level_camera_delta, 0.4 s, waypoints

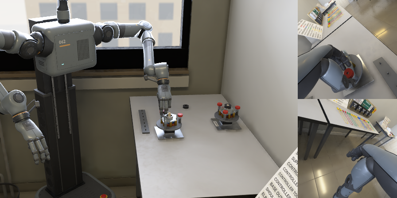R -431 725 1122, 0 100 0, 71 0 -71, 96, tips 17 -13 122, 29 106 123, 6 107 125, -18 107 121. L 80 768 1612, -1 100 1, -19 -1 98, 34, tips 17 -22 123, 26 -72 125, 6 -72 124, -13 -40 67. Base. Camera 883, 1 40 92, 100 -1 0

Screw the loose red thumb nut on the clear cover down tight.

R500500500t500500500i500500500 L502500500500411499493t501493500i500503500m500503499r500500498 B500500501
